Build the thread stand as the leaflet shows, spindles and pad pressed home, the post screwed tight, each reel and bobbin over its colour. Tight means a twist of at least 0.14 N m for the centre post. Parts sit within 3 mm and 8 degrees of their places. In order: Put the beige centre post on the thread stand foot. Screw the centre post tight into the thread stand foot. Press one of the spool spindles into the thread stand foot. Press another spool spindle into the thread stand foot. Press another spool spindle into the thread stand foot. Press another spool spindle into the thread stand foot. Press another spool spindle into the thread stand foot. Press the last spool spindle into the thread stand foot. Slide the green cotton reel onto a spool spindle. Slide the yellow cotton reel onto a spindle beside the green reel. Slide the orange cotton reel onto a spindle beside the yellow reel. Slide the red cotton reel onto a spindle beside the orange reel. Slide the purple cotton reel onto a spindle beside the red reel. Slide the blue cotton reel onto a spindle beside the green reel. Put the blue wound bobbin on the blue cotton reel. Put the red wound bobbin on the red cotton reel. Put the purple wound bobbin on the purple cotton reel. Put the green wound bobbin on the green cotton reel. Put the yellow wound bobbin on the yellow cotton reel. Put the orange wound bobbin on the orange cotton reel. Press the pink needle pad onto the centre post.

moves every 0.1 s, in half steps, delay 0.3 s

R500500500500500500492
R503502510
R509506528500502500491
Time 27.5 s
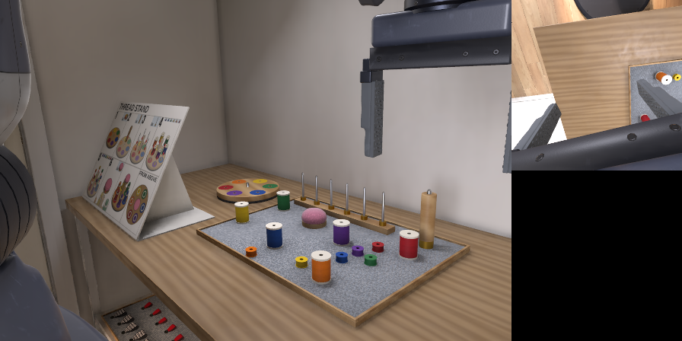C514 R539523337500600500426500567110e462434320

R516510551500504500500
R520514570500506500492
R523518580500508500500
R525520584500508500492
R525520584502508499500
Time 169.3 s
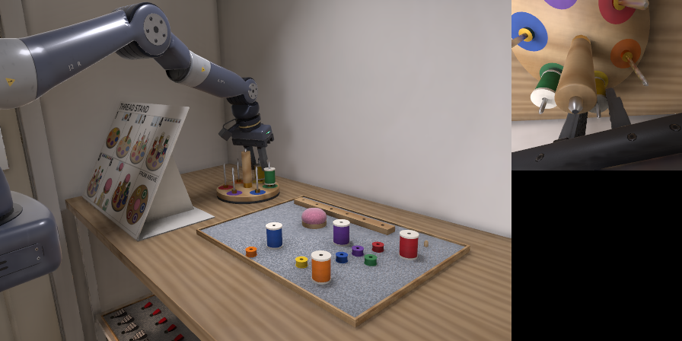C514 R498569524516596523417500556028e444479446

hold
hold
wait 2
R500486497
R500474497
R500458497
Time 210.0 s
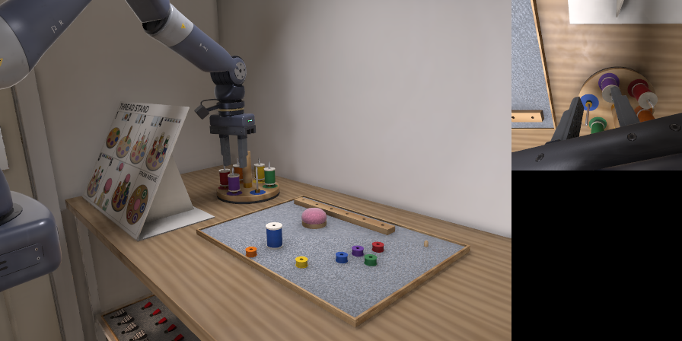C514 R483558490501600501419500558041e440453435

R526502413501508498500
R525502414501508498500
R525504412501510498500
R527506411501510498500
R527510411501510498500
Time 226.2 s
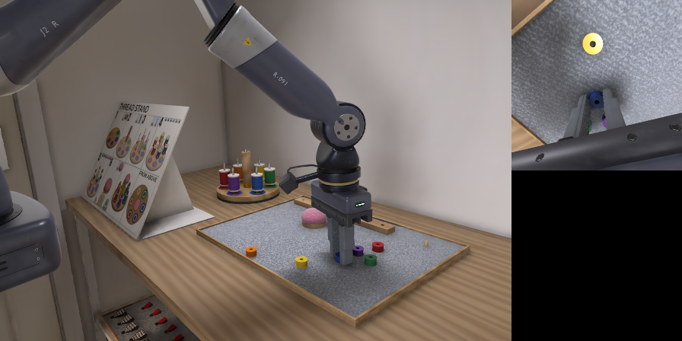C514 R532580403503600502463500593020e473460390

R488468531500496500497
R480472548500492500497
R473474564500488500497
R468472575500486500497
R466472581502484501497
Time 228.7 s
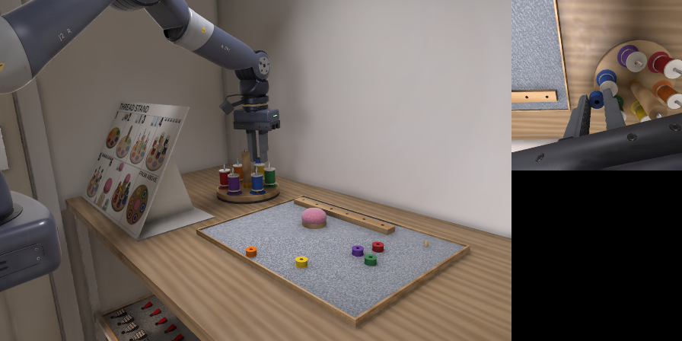C514 R497556493502600503419500558020e446459435

R501506498502500501497
R500500497502500501497
hold
R500498497501500498497
R500498497500500500497
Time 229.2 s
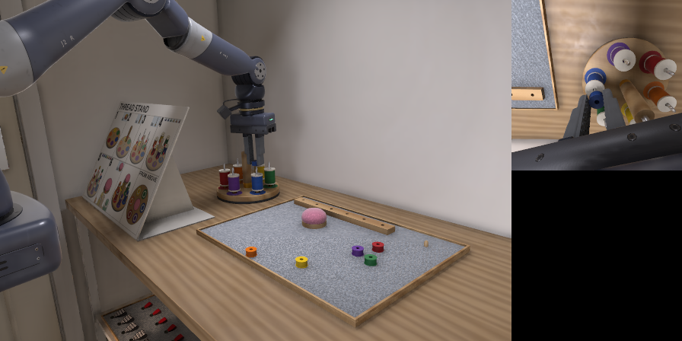C514 R496559497502600503417500556020e446463437

R500498497500500500497
R500498497500500500497
R502498497500500500497
R502498497500500500497
R500498497500500500497
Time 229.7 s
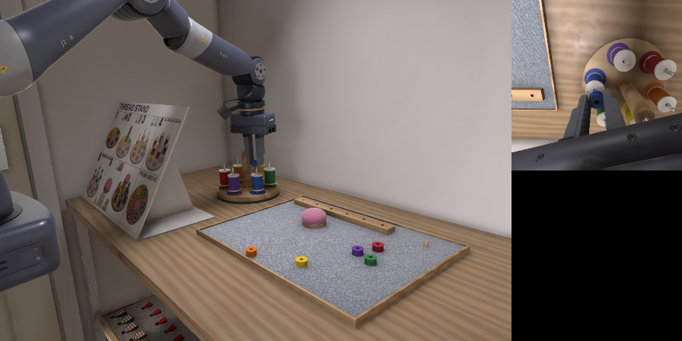C514 R496559497502600503417500556020e446462437

R498498499500500500497
R498498499500500500497
R500500497500500500497
R500500497500500500497
R500502497500500500497
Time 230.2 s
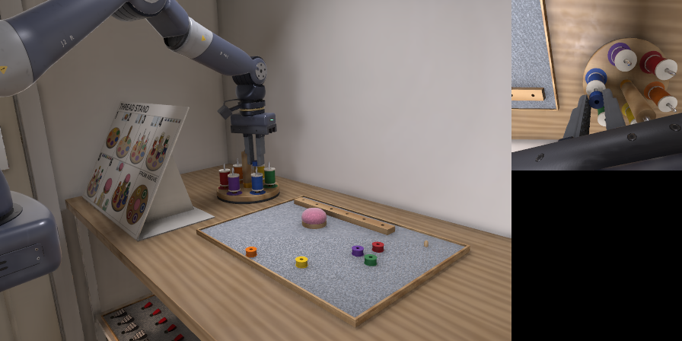C514 R496559497502600503417500556020e446462437

R500504497500500500497
R500506497500500500497
R500508497500500500497
R501510498501500498497
R501512498501500498497
R500512497500500500497
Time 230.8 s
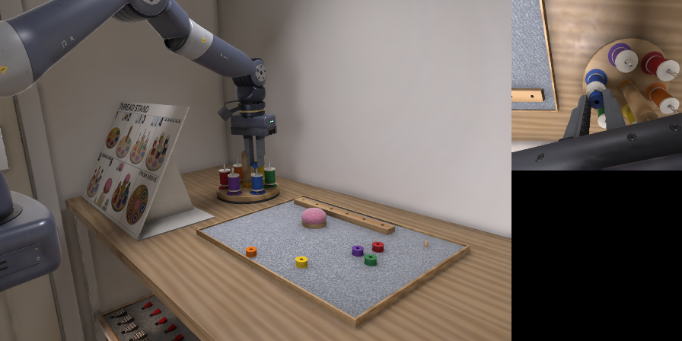C514 R496560497502600503417500556020e446463437

R500512497500500500497
R500510497500500500497
R500506497500500500497
hold
hold
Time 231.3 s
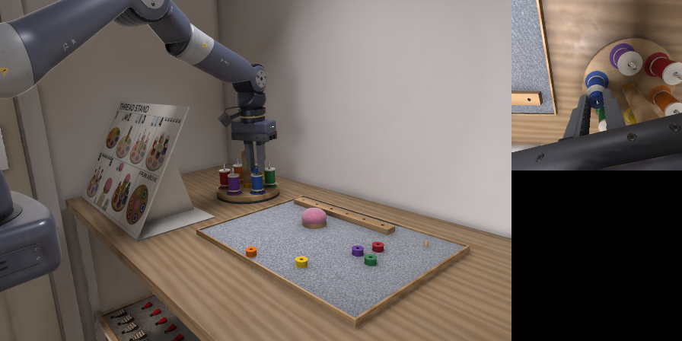C514 R496564497502600503417500556020e447465438

R498498499500500500515
R498498499500500500512
hold
hold
hold
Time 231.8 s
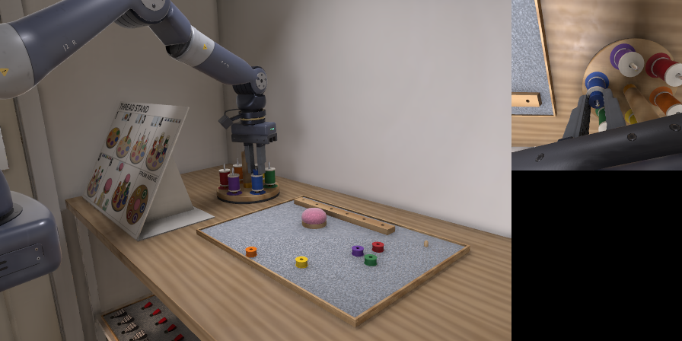C514 R496565497502600503417500556026e447465438

hold
R500488497
R501476496
R507466487500502500500
R515466476500506500500
R527478456501510498500
R537492438501514498500
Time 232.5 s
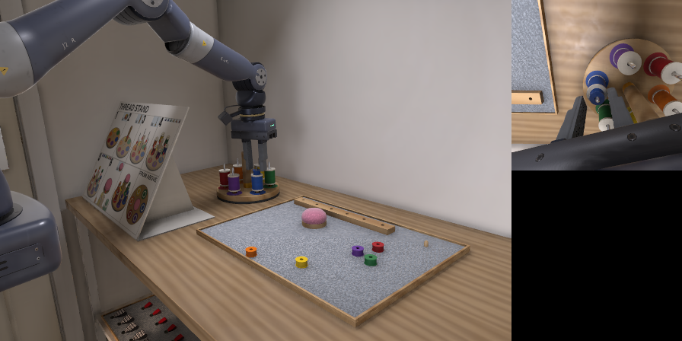C514 R496562496502600503417500556032e447464438

R547500425500516500500
R549504419500516500500
R550508418501518498500
R550508418501518498500
R553510417500518500500
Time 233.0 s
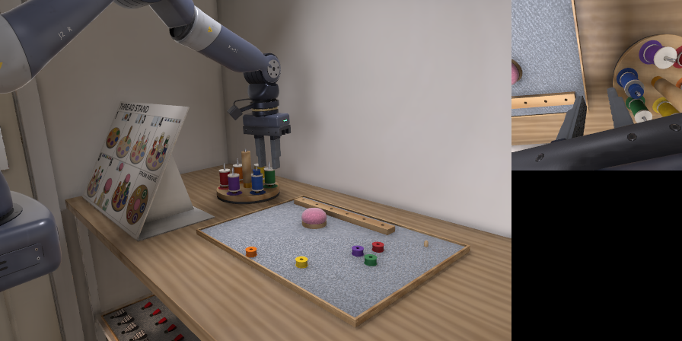C514 R506558482503600503424501565032e450458430

R553512420500518500504
R553512420501518498500
R552512419501518498497
R549514419501518498500
R549514419501518498500
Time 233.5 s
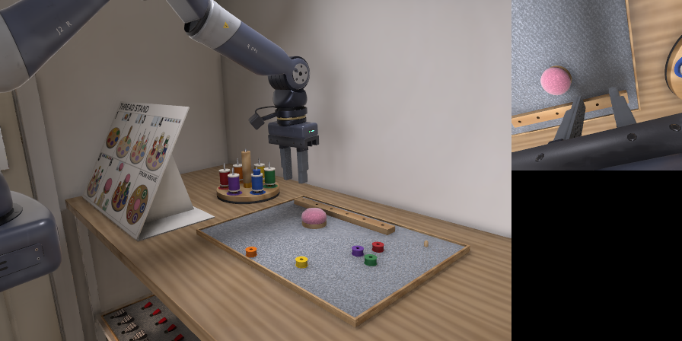C514 R520562460504600503436500577036e458456420

R550514418498518499500
R549516419498518499500
R549518419501518498500
R548516421501518498500
R547518425501516498500
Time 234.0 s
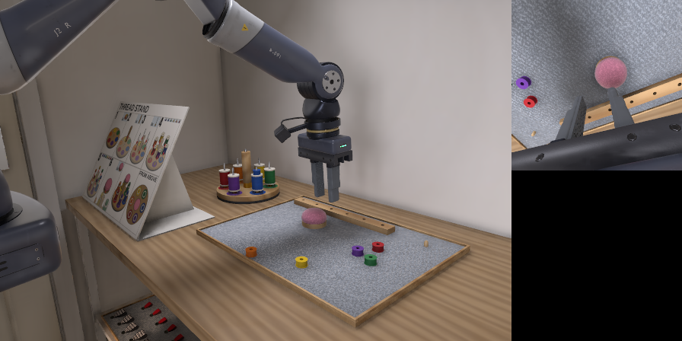C514 R533566438505600503450500587033e466459409

R545520429500516500500
R537520438498514499500
R530522448500512497500
R519528467
R509534484500504500500
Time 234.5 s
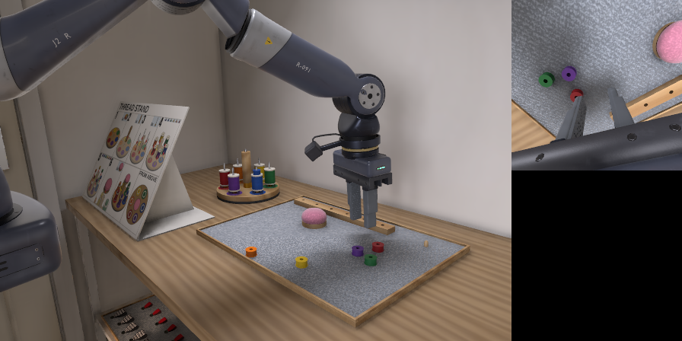C514 R545571419506600503464500593033e474466398

R502530494
R500522497
R497510500
R497502500
hold
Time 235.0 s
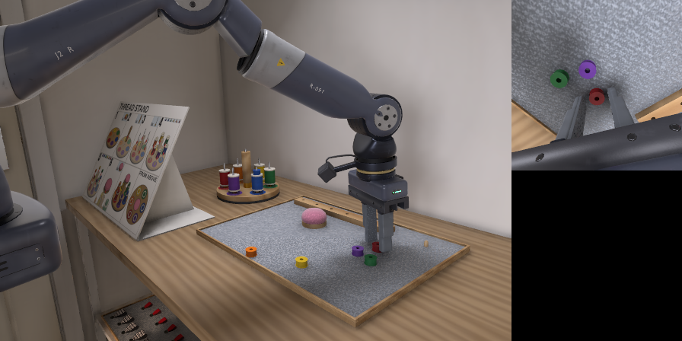C514 R550579411506600502470500595033e477473394

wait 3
R497498500
hold
R497498500
hold
hold
R498498499500500500497
R498498499500500500497
R498498499501500498497
R498498499501500498497
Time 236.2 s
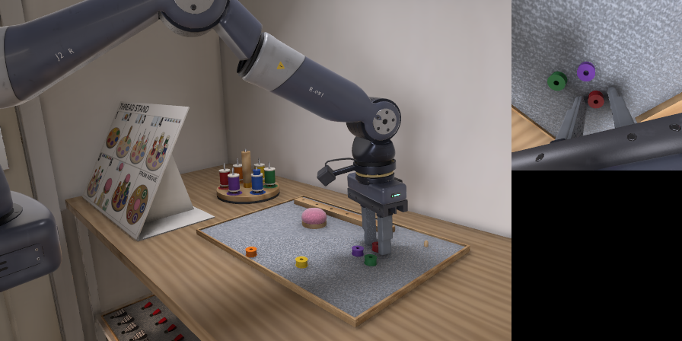C514 R550580412507600502470500595033e478474394

hold
R498498499500500500497
hold
R497498500500500500497
hold
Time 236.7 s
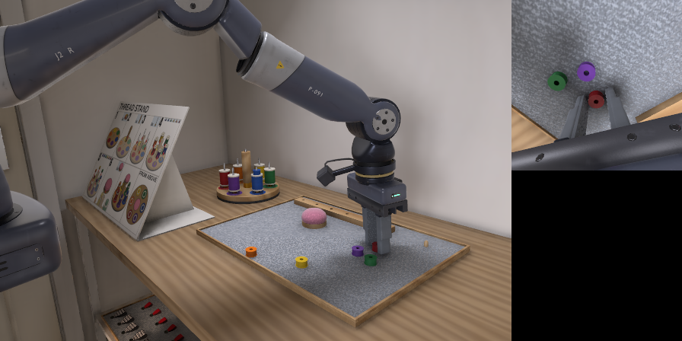C514 R550580412507600502470500595027e478474394

R498498499500500500497
hold
R498498499500500500497
R498498499500500500497
R498498499500500500497
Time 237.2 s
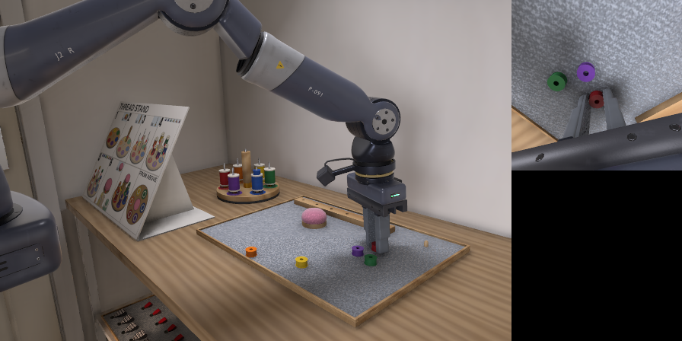C514 R550580412507600502470500595021e478474394

R498498499500500500497
R497498500500500500497
R497498500500500500497
R498494499500500500497
R498488499500500500497
R495480504500500500497
R486474512500498500497
R477472525500498500497
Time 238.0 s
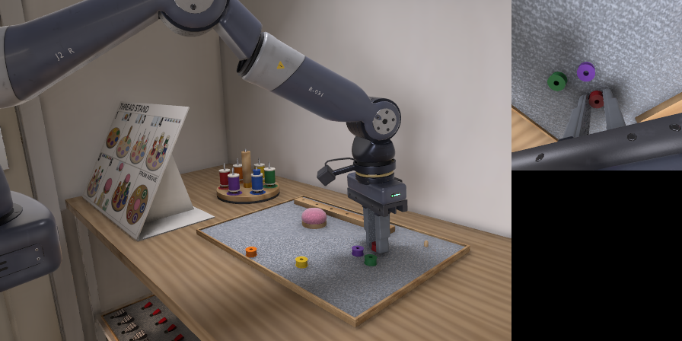C514 R550580412506600502470500595020e478474394

R466472540500498500497
R458476551500498500497
R450476562500498500497
R445476569500498500497
R443478568500498500500
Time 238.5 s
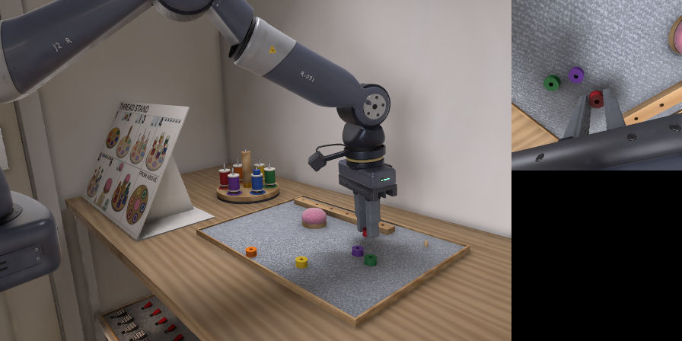C514 R547575416506600502469500595020e474468397

R445480569500496500500
R444480570
R444480570500498500497
R443480568500496500500
R445480566
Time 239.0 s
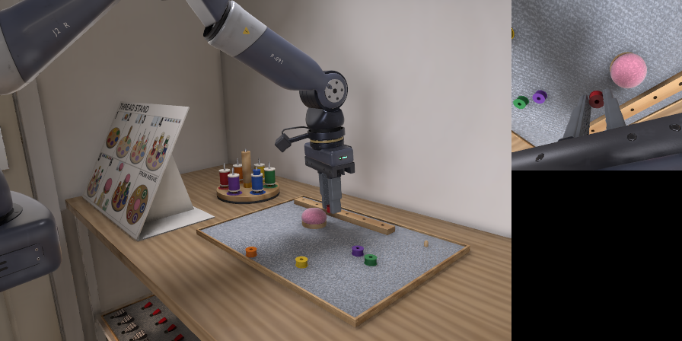C514 R532569435507600502466500594020e466459407

R445484566502498501497
R443484568502498501500
R444484570500496500500
R445484569500496500500
R444484570
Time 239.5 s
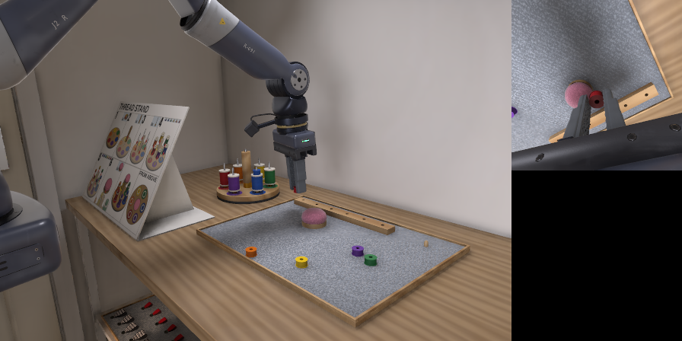C514 R519564452507600502464501593020e458453416

R445484569502498501500
R446486567502496501500
R445486569
R445488569500498500497
R445488569501496498500
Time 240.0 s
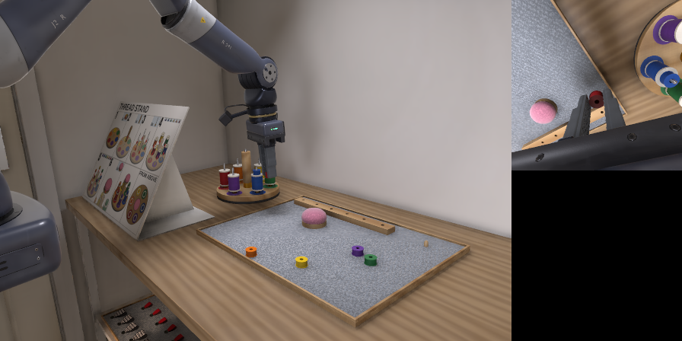C514 R504560472507600502462501592020e449451426

R443488568
R446488567500498500500
R450492562500498500500
R454494556502496501500
R459494549502496501497
